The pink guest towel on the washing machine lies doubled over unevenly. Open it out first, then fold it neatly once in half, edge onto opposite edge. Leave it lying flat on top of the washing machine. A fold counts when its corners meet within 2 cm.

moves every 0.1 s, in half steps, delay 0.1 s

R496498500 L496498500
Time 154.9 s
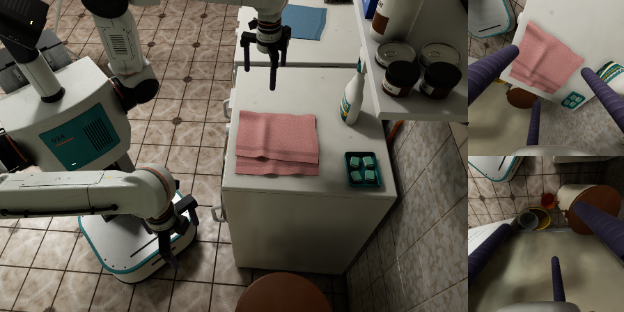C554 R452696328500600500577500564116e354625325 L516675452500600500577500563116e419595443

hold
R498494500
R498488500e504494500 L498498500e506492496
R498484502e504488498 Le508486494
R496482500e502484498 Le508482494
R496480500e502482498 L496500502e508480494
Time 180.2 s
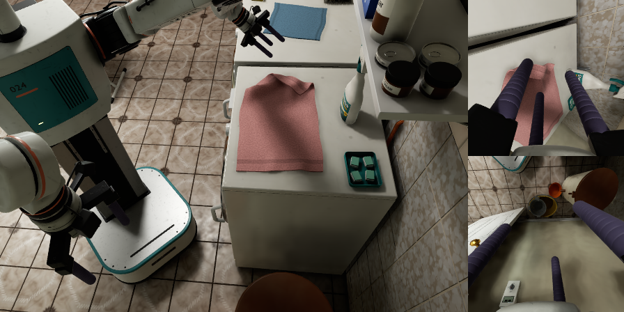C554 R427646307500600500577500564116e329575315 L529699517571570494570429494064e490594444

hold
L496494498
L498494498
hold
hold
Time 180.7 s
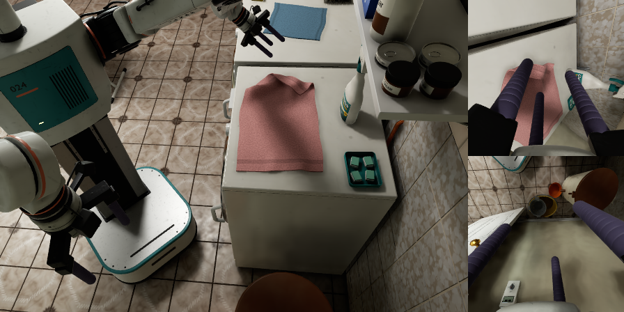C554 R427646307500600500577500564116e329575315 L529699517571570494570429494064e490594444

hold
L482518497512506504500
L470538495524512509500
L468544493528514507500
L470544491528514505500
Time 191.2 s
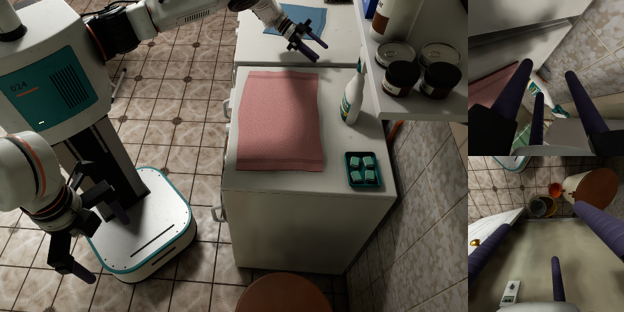C554 R427646307500600500577500564116e329575315 L575717524574540446567449555064e496626492

Le491488520
Le491490522
Le491490520
Le491490518
Le491492518
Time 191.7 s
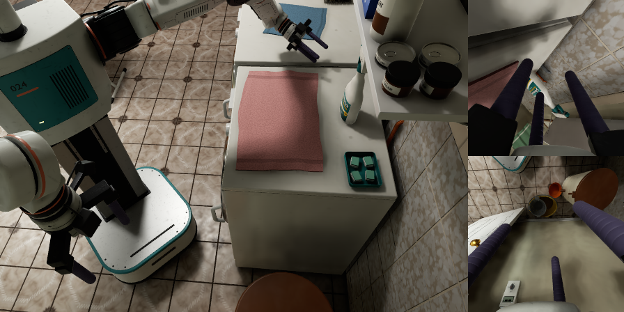C554 R427646307500600500577500564116e329575315 L575717524574540446567449555064e494623497

Le491492516
Le491494520
Le489492520
hold
Le491494516
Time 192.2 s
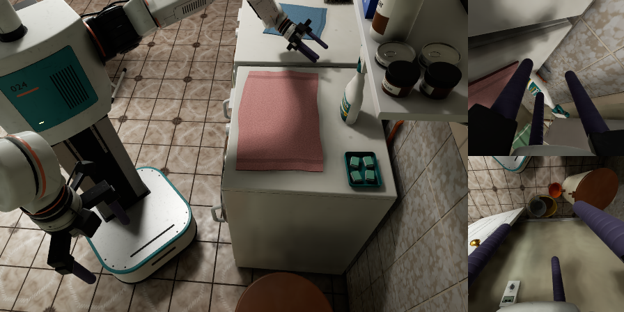C554 R427646307500600500577500564116e329575315 L575717524574540446567449555064e492620501

Le489494522
Le489496520
hold
Le491496514
Le487494522
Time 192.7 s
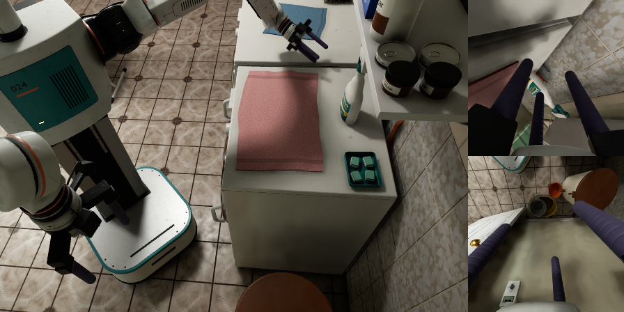C554 R427646307500600500577500564116e329575315 L575717524574540446567449554064e489618505

hold
Le491500516
hold
Le489498516
L494496500502500500500
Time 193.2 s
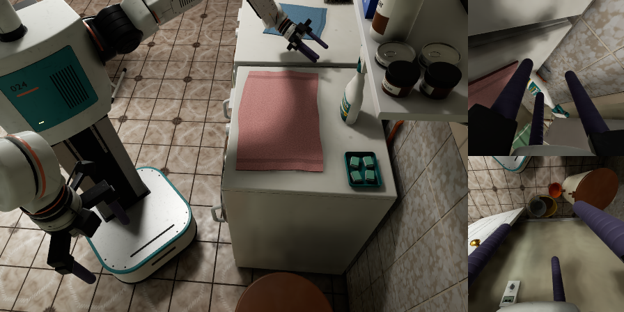C554 R427646307500600500577500564116e329575315 L575717524574540446567449554064e487617508

L480486495512506496500e494474496
L464476491526512495500e497452484
L459474484532514495500e499442470
L461476482532514495500
L463478481532514497500
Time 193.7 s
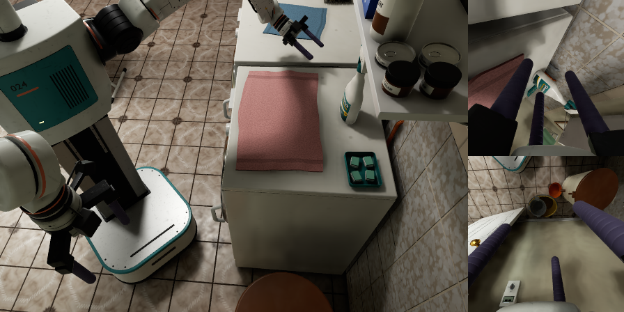C554 R427646307500600500577500564116e329575315 L567712521571549450569436535064e485604504

L465480479532514497500
L467484477530516497500
L469486475530516497500
L469488471530516497500
L469488467530516497500e492456460
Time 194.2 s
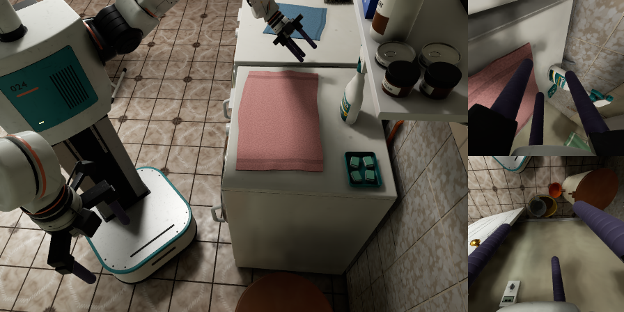C554 R427646307500600500577500564116e329575315 L559709514567561457569428505064e484591493

L471486465532516499500e490456456
L471486463530516499500
L472488459530516499500
L472490457530516499500
L472490455530516499500
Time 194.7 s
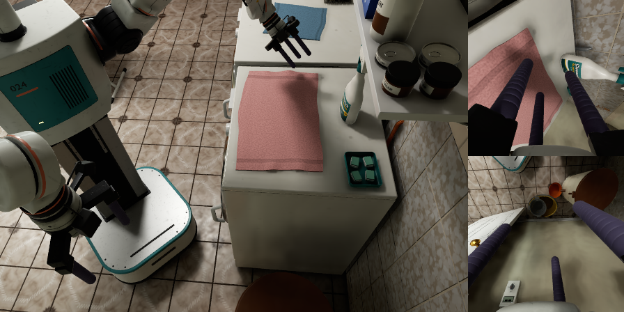C554 R427646307500600500577500564116e329575315 L551706503562571467566430473064e481579479

L474490453530516499500
L476492451530516501500
L476492453530516501500
L476494453532516501500
L478496453532516503500e483488415
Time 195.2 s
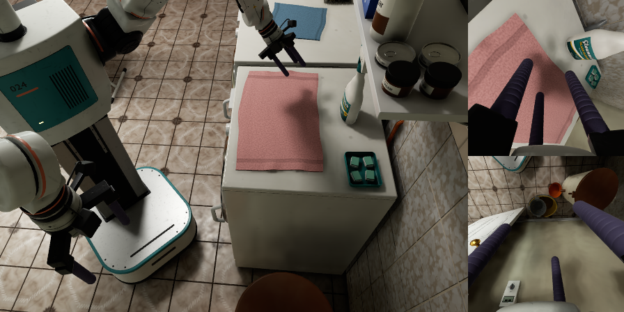C554 R427646307500600500577500564116e329575315 L546705492558578479560441447064e478573463

L480496453530516503500
L480496453530516503500
L480498455530516505500
L482500455530514505500
L482500455530514505500
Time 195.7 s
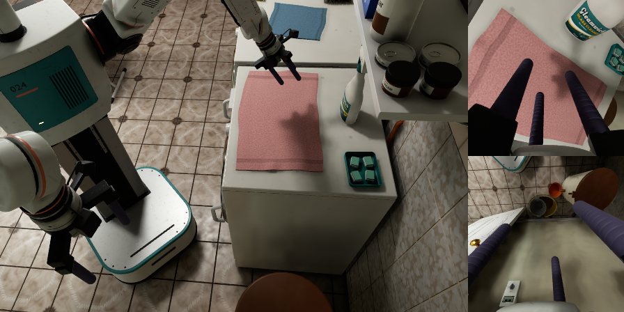C554 R427646307500600500577500564116e329575315 L540704477553585497551465422064e471573432

L482500453532516505500
L484498453532514505500
L482500451530514507500
L482500451530514507500
L484502451532514507500
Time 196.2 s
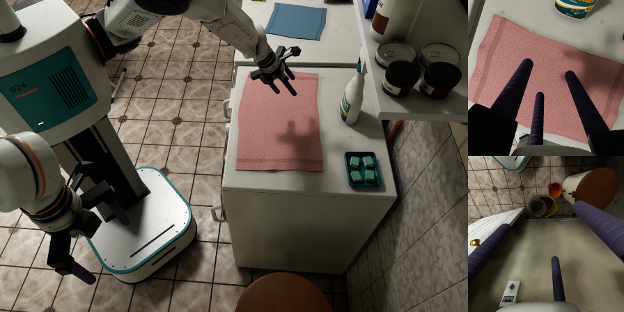C554 R427646307500600500577500564116e329575315 L536705464549586515540493409064e458578407

L484504453532512509500
L486502455530512509500
L489502464524510507500
L491502472520508507500e527442591
L493500474518508505500e533456585
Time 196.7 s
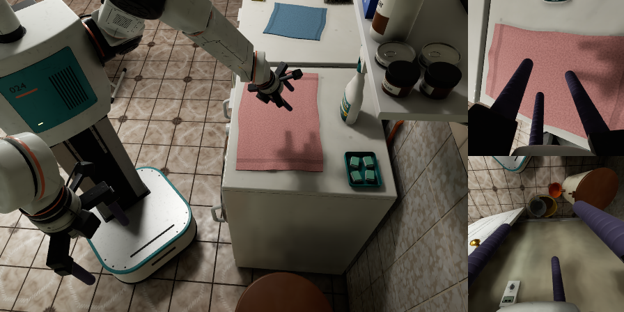C554 R427646307500600500577500564116e329575315 L533706453545584531531518407064e452575406

L491502474518506507500e526478555
L489502466524508509500e523498527
L488502457530510511500
L488502455532510511500
L488504459532510513500
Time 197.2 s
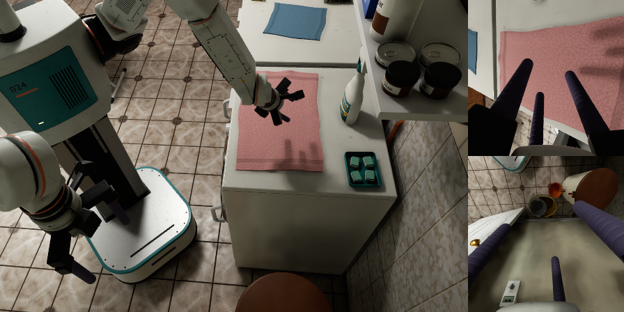C554 R427646307500600500577500564116e329575315 L531707442542577548520544412064e458571417

L487504461529510515500
L489504466529508515500
L491506466531508515500
L491508464531508515500
L491508462530506513500
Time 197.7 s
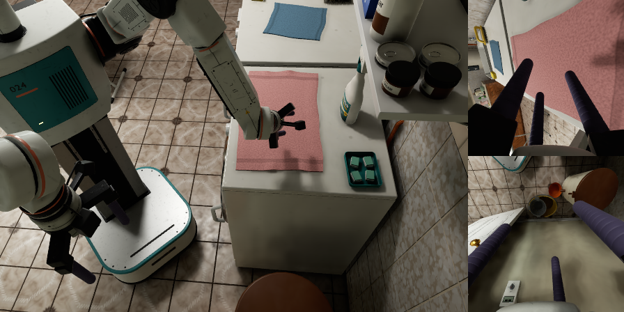C554 R427646307500600500577500564116e329575315 L529709431536566566504570428064e462580408

L492510460532506513500
L490516454532504511500
L490528450532502505500
L494546452530500501500
L494552458522500499500
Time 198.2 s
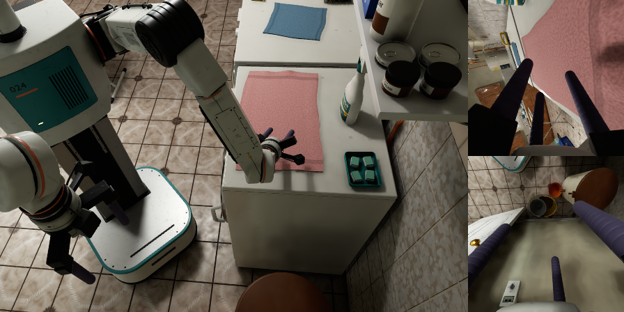C554 R427646307500600500577500564116e329575315 L527714419533549581496586450064e462596396

L495530478512500498500
hold
hold
L498496504498502500500
L500498502
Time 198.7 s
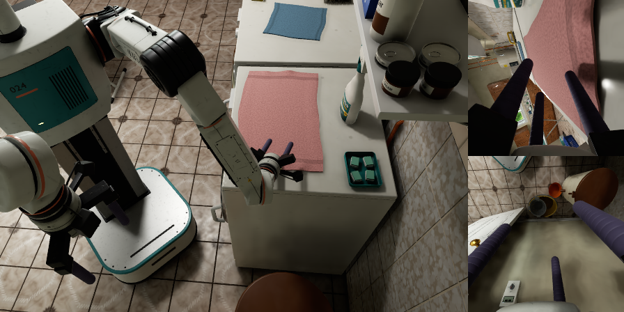C554 R427646307500600500577500564116e328575315 L526720415533542584496590457064e461609389

hold
hold
hold
L502498504
hold
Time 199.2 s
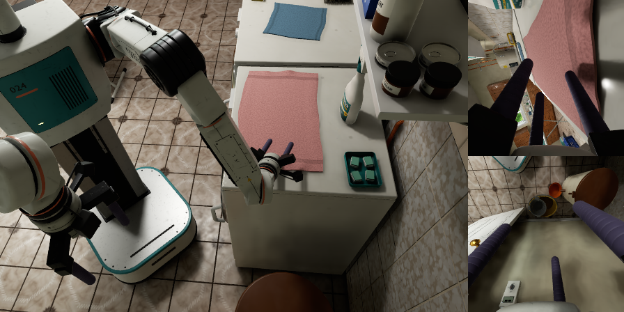C554 R427646307500600500577500564116e329575315 L527720415534542584496590456064e462609389

L500498502
hold
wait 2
L498502506
L500506510
L500508510500498500500
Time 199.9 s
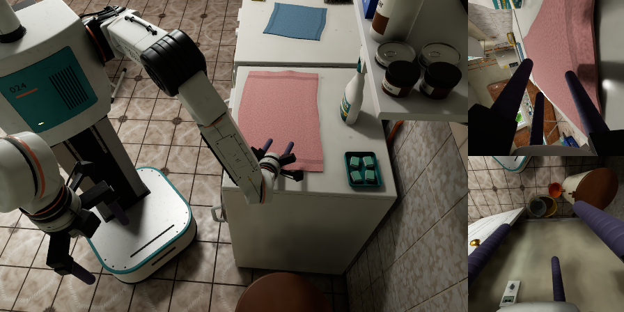C554 R427646307500600500577500564116e329575315 L527721416534542584496590457064e462609389

L498508506
L498508504
L498510502
L498510502
L498496502
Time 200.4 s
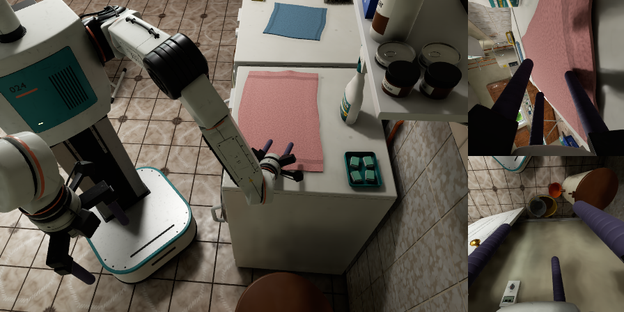C554 R426646307500600500577500564116e329575315 L527723417533542585497590457063e463611389

hold
L500500502
hold
hold
hold
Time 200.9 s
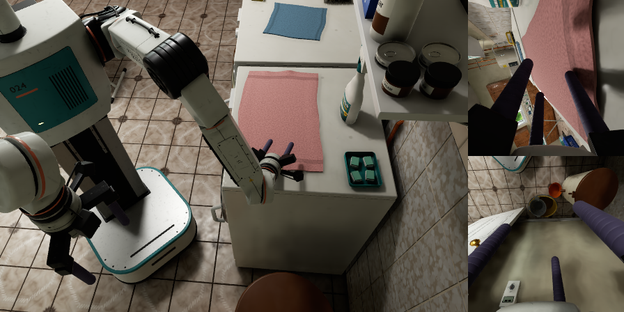C554 R427646307500600500577500564116e329575315 L527723417533542585497590456064e463611389

L498500496
L497500486500502500500
L495500470
L494500460
L494500452
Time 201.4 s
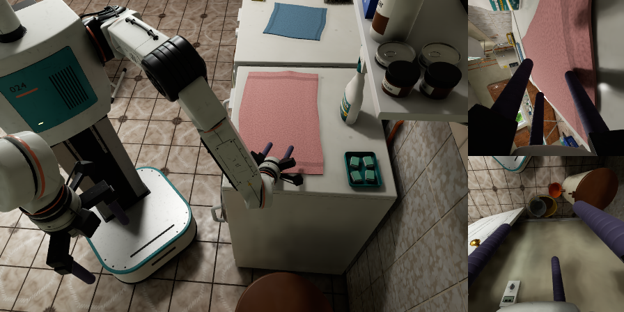C554 R427646307500600500577500564116e329575315 L526723411534542584496590457063e461613388

L494498448498500500500
L494498452
L496500460
L497500470
L497500480
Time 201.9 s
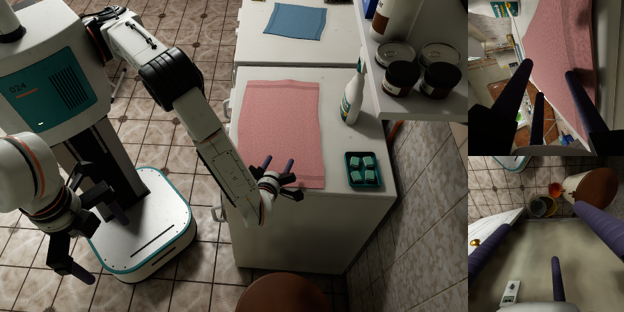C554 R427646307500600500577500564116e329575315 L525723399533542584496590456064e459617385

L496500490
hold
hold
hold
L498500490
L497500480
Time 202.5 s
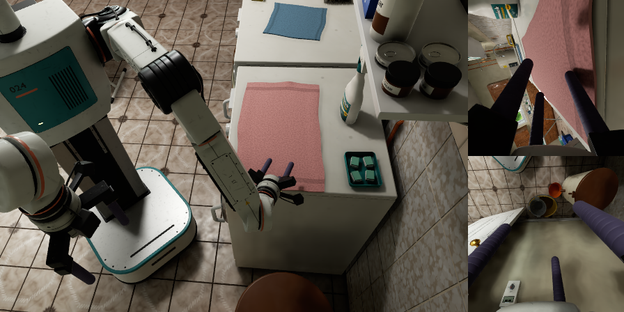C554 R427646307500600500577500564116e328575315 L525723397534542584496590456063e459618385

L497500476
L497498478
L498500488
hold
hold
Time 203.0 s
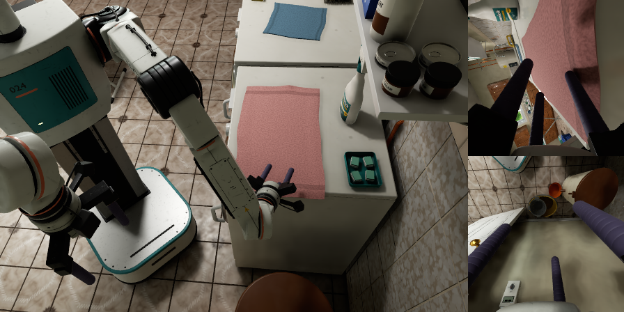C554 R427646307500600500577500564116e329575315 L525723392534542584496590456063e458620384

hold
hold
hold
hold
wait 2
L498492502
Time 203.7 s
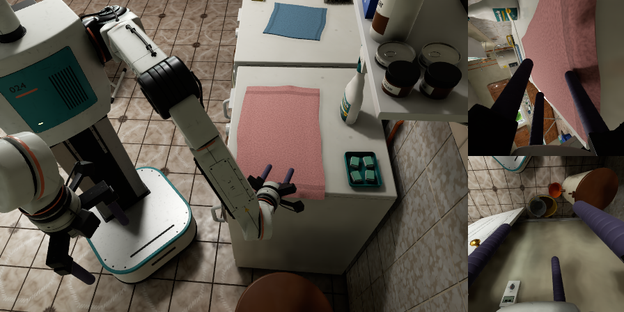C554 R427646307500600500577500564116e329575315 L525723392534542584496590456063e458620384

L494484498502498500500
L479478481506498500500
L461478463510500500500
L450486454510500498500
L448500456510500498500
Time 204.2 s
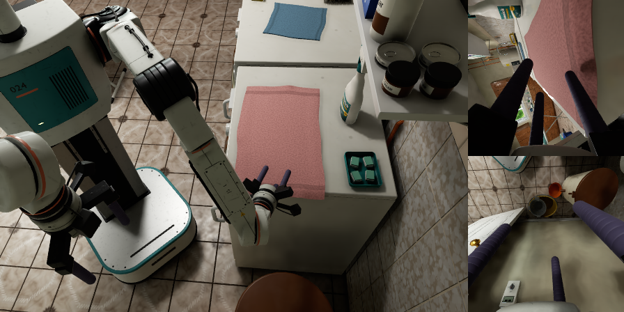C554 R427646307500600500577500564116e329575315 L520719387533539586496591460064e455620381

L451516460510500500500e488554488
L457534468508500500500e500568492
Re508504498 L464548487506500498500e498570494
L470554507506500498500e504564500
L483540533e522532509
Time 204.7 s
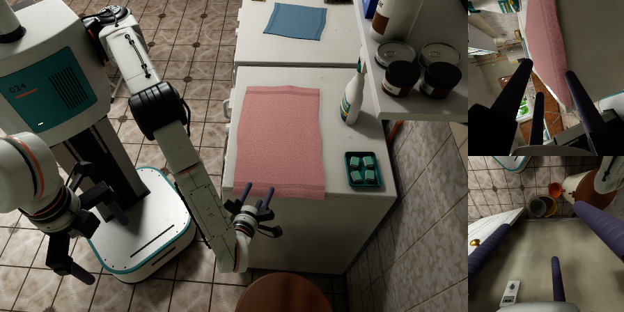C554 R427646307500600500577500564116e329575315 L507727377533531589497595468064e450636378

L496524550
L501510536
L499502514
hold
hold
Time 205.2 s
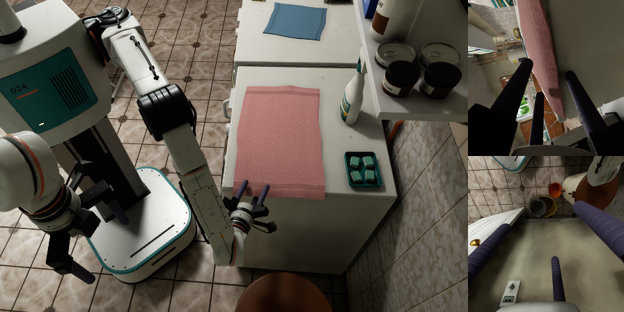C554 R427646307500600500577500564116e328576315 L506732384534530589497595469064e453635379

L500492506500500500496
L500486510500500500488
L500482508
L500480504500500500483
L500486502
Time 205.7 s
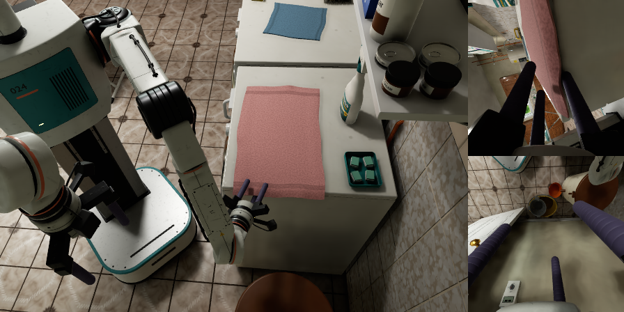C554 R427646307500600500577500564116e328576315 L506730385534530589497595469047e453631380

L500494498500500500490
L498502498
L498506500500500500490
L500508500
L500508500500500500492
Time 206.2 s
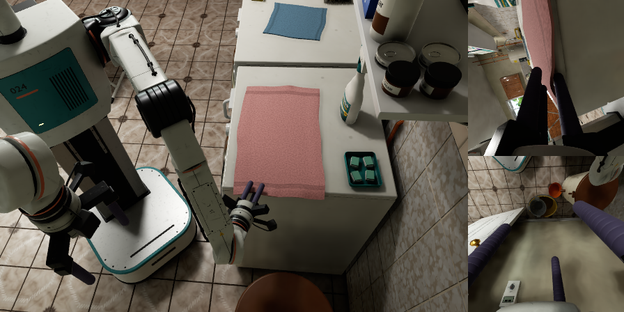C554 R427646307500600500577500564116e328576315 L506730385534530589497595469021e453632379

L498508500
L498508498500500500493
L498506500500500500493
L498504502
hold
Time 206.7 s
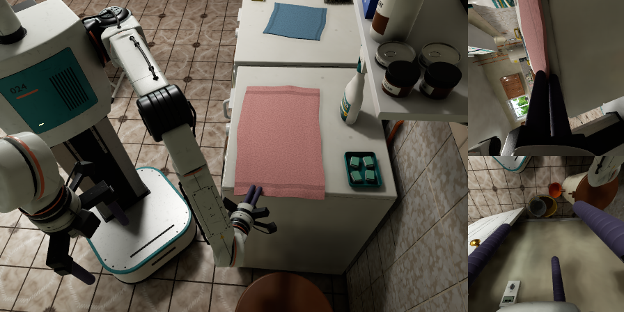C554 R427646307500600500577500564116e328576315 L506732384533530589497595470009e453635379

hold
hold
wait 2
L500486506484500499500
L500474508468500501500
L500474512462500503500
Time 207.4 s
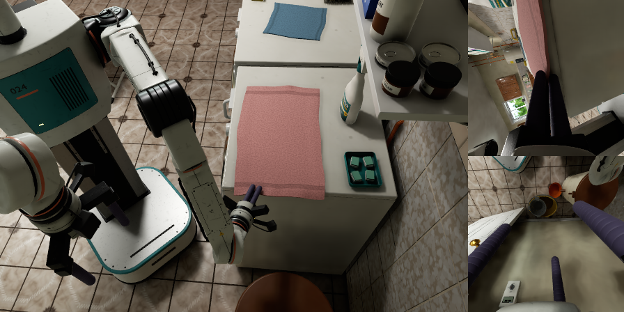C554 R427646306500600500577500564116e329576315 L506730384534540585497591459009e455624381

L499486514464500505500
L499492514464498505500
L499494514464498503500
L499494516464500503500
L499494516464500503500
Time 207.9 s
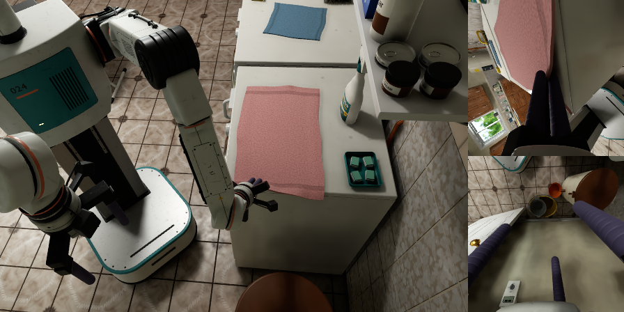C554 R427646307500600500577500564116e328576315 L506728388532565569495574433009e459605389

L499494516464500503500
L499494516466500505500
L499494518466500505500
L501494518464500503500
L501494520464500503500
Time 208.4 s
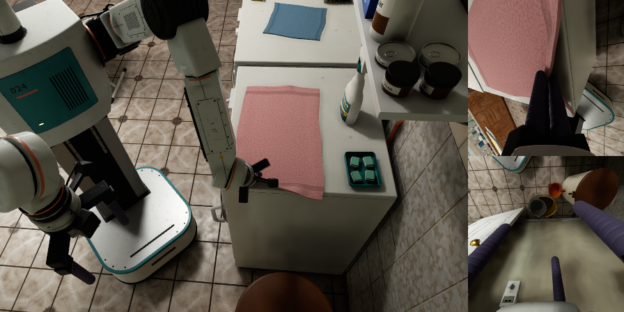C554 R427646307500600500577500564116e329576315 L506727392530586540492544411009e466584409

L499496518466498503500
L498496510480500503500
L498498504494500502500
hold
L498498500
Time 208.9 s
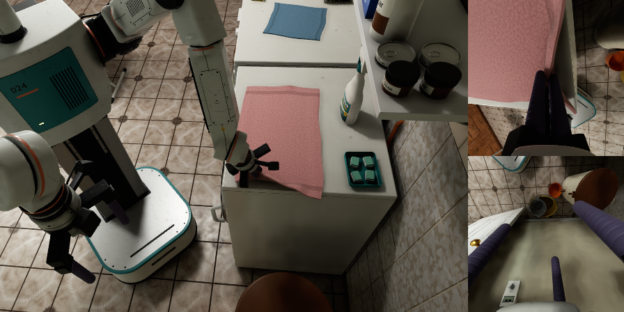C554 R427646307500600500577500564116e329576315 L506726395528592526492529405009e468579417

hold
hold
L496498504
hold
L496498502
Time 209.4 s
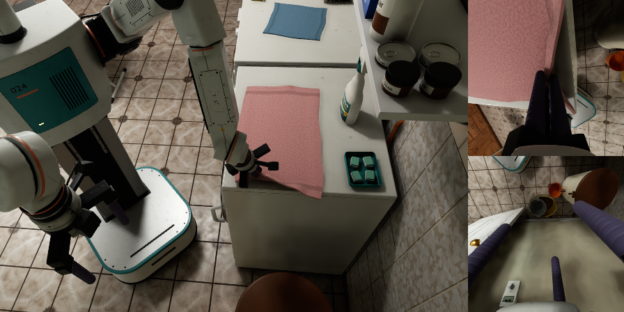C554 R427646307500600500577500564116e329576315 L506726395528592526492530405009e468579417

hold
hold
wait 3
Le491500482
Le479498469
Le477500469
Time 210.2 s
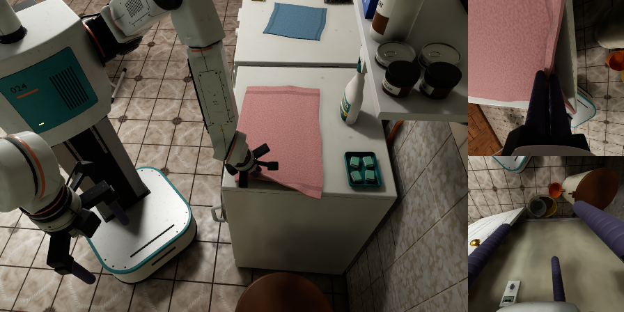C554 R427646307500600500577500564116e329575315 L506726395528592526492530405009e465578414

Le477502473
Le477502473
L500498502496500500500e481500481
L502496510482500501500e494488508
L501494516470502503500e505476532
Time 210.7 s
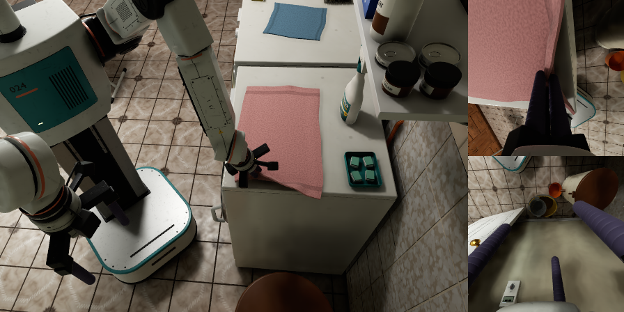C554 R427646307500600500577500564116e329575315 L506726395528593524492527404009e459576410

L501494520466502503500e509476536
L499498520464500503500
L499498520464500503500
L499496518466500503500e504496510
L499496518464500503500e515502517
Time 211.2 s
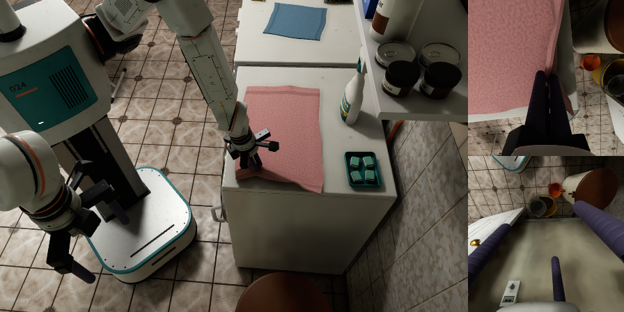C554 R427646307500600500577500564116e329575315 L506725400525596492491495401009e458571415

L499498522464500503500e529508525
L499498524464500503500e545510540
L501498522464500503500e556512556
L501498522464500503500
L501498522464500503500
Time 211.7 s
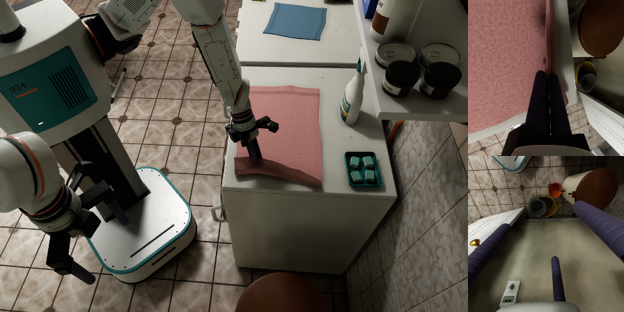C554 R427646307500600500577500564116e329575315 L507725406523589461492462408009e470574428

L499498522464500505500
L497498520468500503500
L498496512480500501500
hold
hold
